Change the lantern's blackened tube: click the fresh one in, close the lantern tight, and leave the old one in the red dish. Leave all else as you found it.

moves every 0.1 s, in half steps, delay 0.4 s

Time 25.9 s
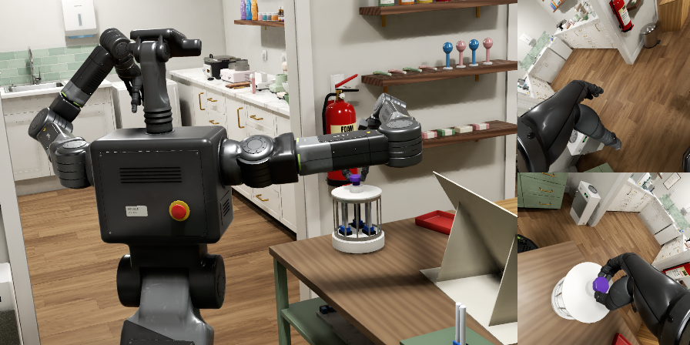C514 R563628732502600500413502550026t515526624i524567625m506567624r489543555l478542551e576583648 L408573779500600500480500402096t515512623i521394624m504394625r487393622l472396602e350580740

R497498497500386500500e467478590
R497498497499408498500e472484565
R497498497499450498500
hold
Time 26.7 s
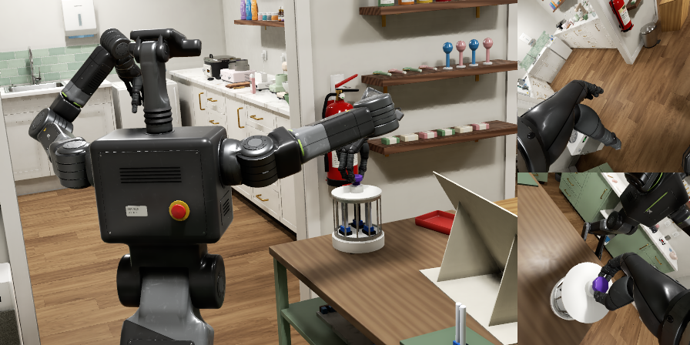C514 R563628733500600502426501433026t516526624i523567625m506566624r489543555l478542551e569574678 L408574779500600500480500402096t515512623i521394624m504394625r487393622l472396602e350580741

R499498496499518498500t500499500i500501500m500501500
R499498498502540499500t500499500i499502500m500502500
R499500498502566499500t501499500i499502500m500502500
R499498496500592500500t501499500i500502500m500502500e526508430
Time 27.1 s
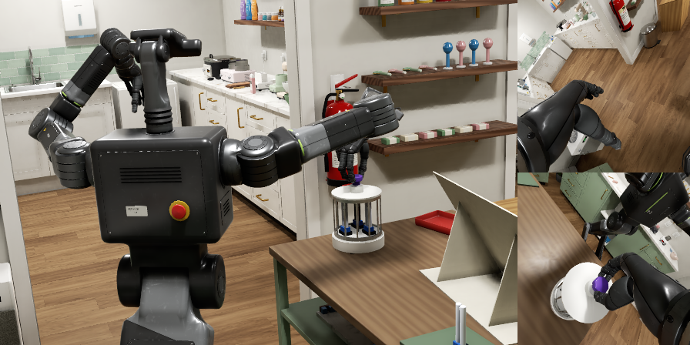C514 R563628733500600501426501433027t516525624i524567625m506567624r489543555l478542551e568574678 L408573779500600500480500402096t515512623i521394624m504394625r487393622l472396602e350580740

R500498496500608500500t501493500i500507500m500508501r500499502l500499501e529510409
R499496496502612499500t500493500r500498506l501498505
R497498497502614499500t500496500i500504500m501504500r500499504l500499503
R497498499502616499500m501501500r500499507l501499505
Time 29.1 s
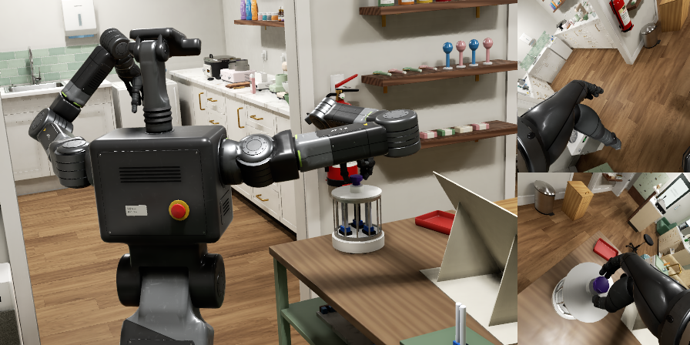C514 R561628733498600499590502543044t516517624i523576626m507576625r490541566l479539559e576580648 L408574779500600500480500402096t515512623i521394624m504394625r487393622l472396602e350580741

R497500497498614501500e463468570
R499496496498600501500e467472554
R499494498498558501500e481484529
R499496498500518500500
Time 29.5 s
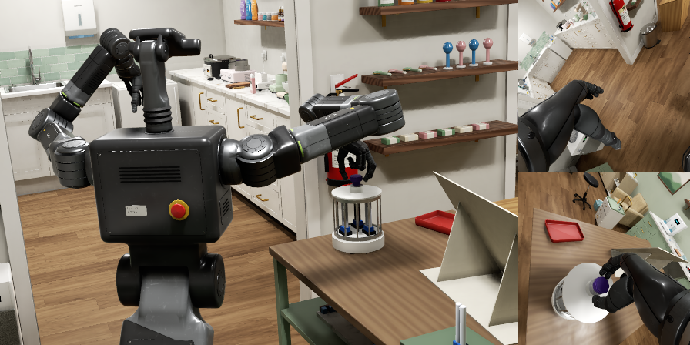C514 R562628734498600501588502452044t516517624i523576626m507576625r490541566l479539559e569569673 L408573779500600500480500402096t515512623i521394624m504394625r487393622l472396602e350580741

R499498496500502500500
hold
Rt499504500i501495500m500496500
R497498499500498500500t499510500i501490500m500490500
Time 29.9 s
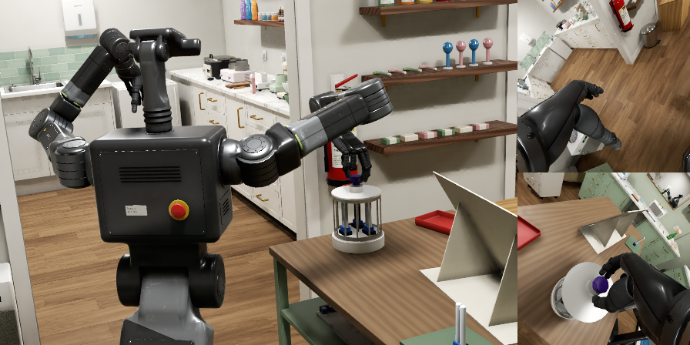C514 R562627734498600501556501417044t516517624i523576626m507576625r490541566l479539559e565566680 L408574779500600500480500402096t515512623i521394624m504394625r487393622l472396602e350580741

R497498499500490500500t500512500i500488500m500488500
R499498498500472500500t500510500i500494500m500495500
R499498498500460500500t500502499i499496499
R497498499500464500500t502518494i498489496m499491496r500500498l500500499
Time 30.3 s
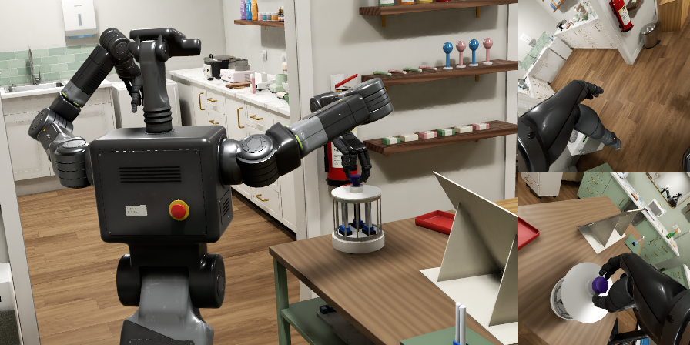C514 R562628734498600501556501417039t515519624i524573626m507574625r490541566l479539559e565566680 L408573779500600500480500402096t515512623i521394624m504394625r487393622l472396602e350580741

R498498501502464499500t503532488i497482494m499484493r500500497l500500497
R498498501502434499500t504539483i497478492m499482491l501500497e514498464
R499498498500404500500m500482491r500500497e523502439
R499498498500390500500t505539483i497476492m500480492r500500497l501501498e530516419
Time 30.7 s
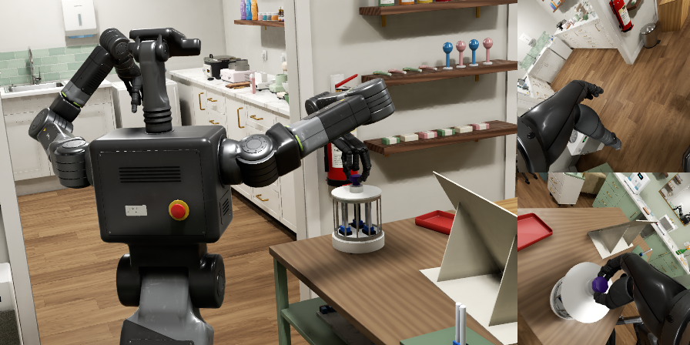C514 R562628734498600500572501431029t515524625i524569626m507568626r490541566l479539559e566566678 L408573779500600500480500402096t515512623i521394624m504394625r487393622l472396602e350580741

R498498501501386502500l500500498e536542406
R498498501501386502500t504538484i497477493m499481492r500501497l500500498e535566398
R496500501502386499500t504535485i497478493m499482492l500500498e529582394
R496498500502388499500t504533487i498481493m499484493r500501497l500501498
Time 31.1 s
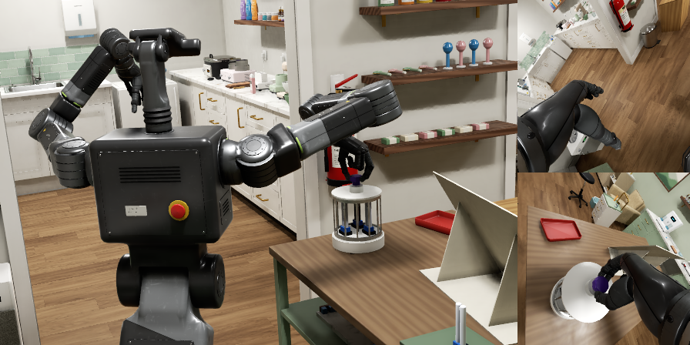C514 R562628733498600499597501478026t515526624i524568626m506567625r490541562l479539556e569566671 L408574779500600500480500402096t515512623i521394624m504394625r487393622l472396602e350580741

R496498500500388500500t504530489i498483494m499485494l500501498
R496498500500394500500t504527491i498484495m499486495r500501498
R496498500501398502500t504526491m500487495l500501499
R496498500501402502500r500501499l500501499
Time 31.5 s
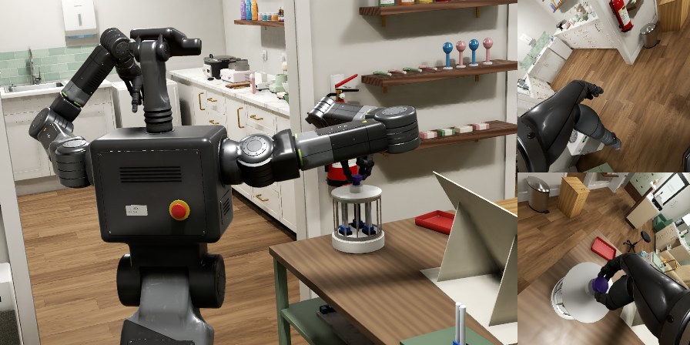C514 R561627733499600498582501557026t514526624i524568626m506567625r490541559l479540553e576578650 L408573779500600500480501402096t515512623i521394624m504394625r487393622l472396602e350580741

R495498498500404500500i498485496r500501499
R495498498500406500500
R495500498501404502500t504528490i497484495m499486494
R495500498499404503500
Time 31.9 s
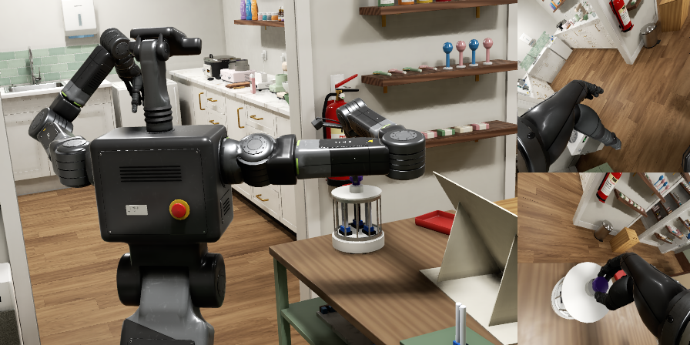C514 R562627732501600498519502598026t514526624i524567626m506567625r490542557l478541551e576589634 L408573779500600500480500402096t515512623i521394624m504394625r487393622l472396602e350580741

R495498498498398501500
R495498498500394500500t505530489i498483494
R497500497500392500500e494460593
R497498497500388500500e486460602
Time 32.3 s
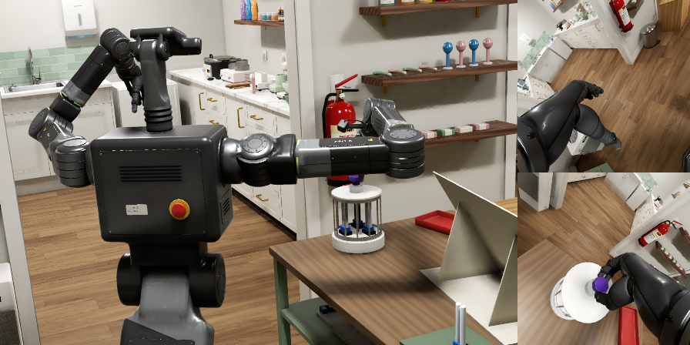C514 R562627732501600499452501588026t514526624i524567626m506567625r490543556l478542551e576589635 L408573779500600500480500402096t515512623i521394624m504394625r487393622l472396602e350580740

R497498497499386498500t505532488i497483494m500486494e478468608
R497498497499386498500i497482494m500485494e473478605
R497498497499386498500e467478597
R497498497500392500500t504533487e467478580
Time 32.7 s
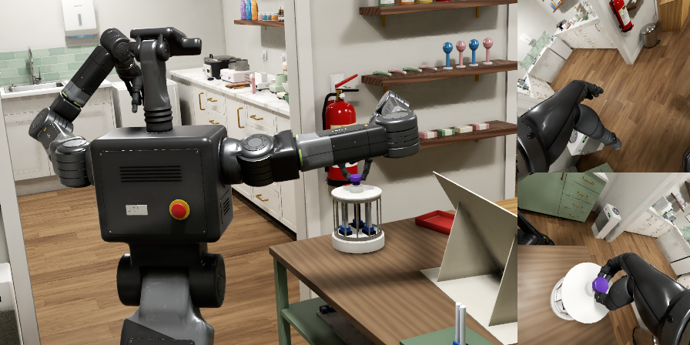C514 R563627732501600501404501529026t514526624i524567625m506566625r490543556l478542551e576581651 L408574779500600500480500402096t515512623i521394624m504394625r487393622l472396602e350580741

R499498496500434500500
R499498496499474498500
hold
hold
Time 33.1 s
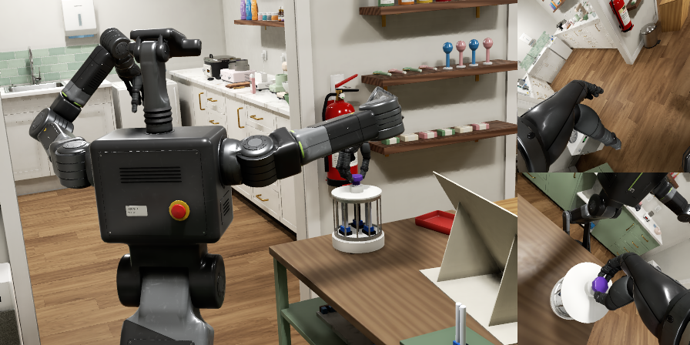C514 R563627733500600502419501441026t515525624i524567625m506565625r490543556l478542551e569575676 L408573779500600500480500402096t515512623i521394624m504394625r487393622l472396602e350580741

R499500496499504498500t502525492i498486496m500490496
R499500496499512498500t500509498i499495499m500496499
R499500498500532500500t500499500i500501500m500501500
R499500498500556500500t501499500i500502500m500501500
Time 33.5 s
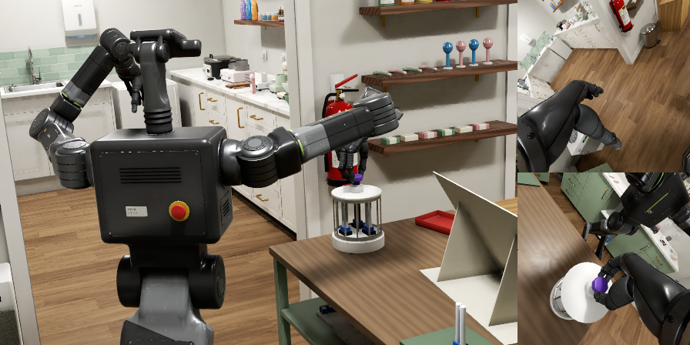C514 R563627733500600502426501432026t515525624i524567625m506565625r490543556l478542551e568574678 L408573779500600500480500402096t515512623i521394624m504394625r487393622l472396602e350580741

R501500497500584500500t501499500i500502500m500502500e524508441
R501498497500604500500t501499500i500502500m500502500e528510414
R500498496502612499500t501496500i500505500m500505500r500499501l500499501e529518398
R499498496502614499500t501493500i500507500m500509500r500500503
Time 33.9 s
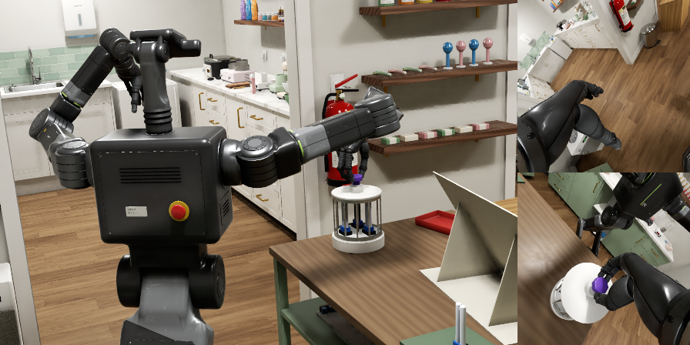C514 R563627733501600501417501445029t514523624i524568625m506567625r490543556l478542551e569575676 L408573779500600500480500402096t515512623i521394624m504394625r487393622l472396602e350580741

R497496499502616499500t500495500i500505500m500509500r500499504l501498505
R496494500503616501500t500498500m500504500r500498507l501499504
R496494500503610501500
R496496500503602501500t500501500m500499500r500499505l501499503
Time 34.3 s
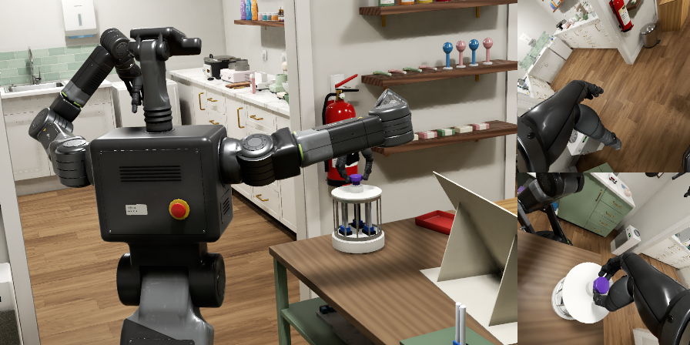C514 R563628732502600500401502515037t515520624i524572625m506571625r490542557l478541551e574577660 L408574779500600500480500402096t515512623i521394624m504394625r487393622l472396602e350580741

R496496501502598499500r500500502
R498496501502596499500r500500502l500499502
R498496501502594499500l500500502
R496496500502596499500
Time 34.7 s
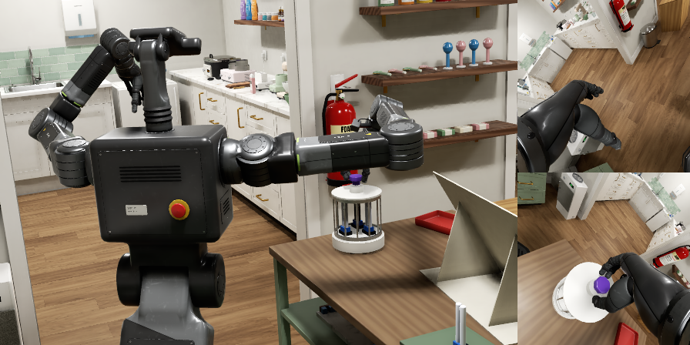C514 R562628731502600498443502582045t515516624i524576626m506577625r490540564l479540556e576586640 L408573779500600500480500402096t515512623i521394624m504394625r487393622l472396602e350580741

R496496500502594499500
R498498501500600500500
R498498501500606500500e503452572 Le499500498
R498498501499610498500e497436591
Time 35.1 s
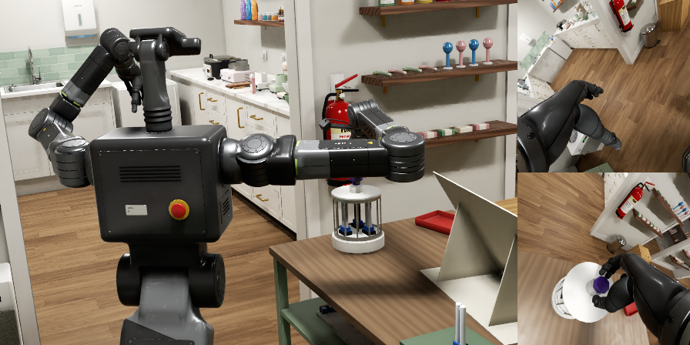C514 R562628732501600498510502599044t515517624i524576626m506577625r490540566l479539559e576590632 L408573779500600500480500402096t515512623i521394624m504394625r487393622l472396602e350580741

R499496503499612498500
R500498500497614499500
R497496499497614499500e472450608
R497498499498614501500e468462599
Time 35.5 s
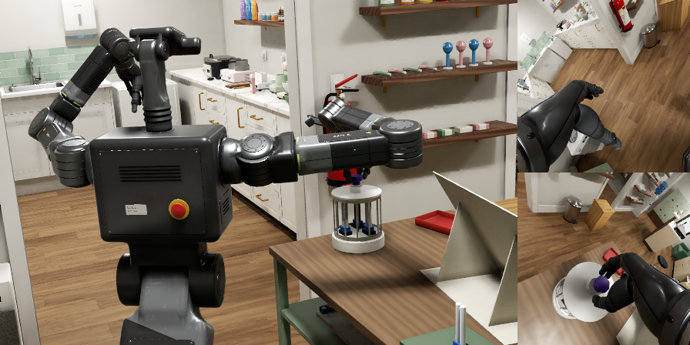C514 R561627733499600499581501558044t515517624i524576626m506577625r490540566l479539559e576581646 L408573779500600501480501402096t515512623i521394624m504394625r487393622l472396602e350580741

R499498496498616501500e466470589
R499496496496614501500e465470576
R497498497498610501500e465468563
R497496499500574500500e474478538
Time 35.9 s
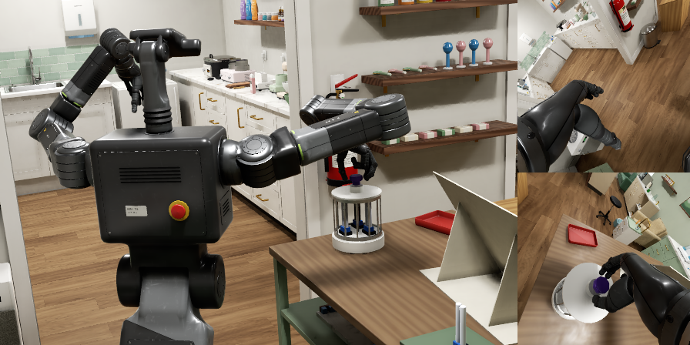C514 R562628734498600501598502479044t515517624i524576626m506577625r490540566l479539559e571571668 L408574779500600500480500402096t515512623i521394624m504394625r487393622l472396602e350581741

R499494498500532500500
hold
R499496496500500500500
hold
